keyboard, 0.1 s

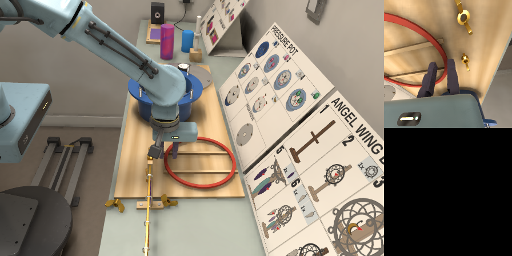R -29 505 552, 0 100 0, -100 0 -7, 22. Base. Camera 549, 5 60 79, 100 -8 0

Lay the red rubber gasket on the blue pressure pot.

> f3
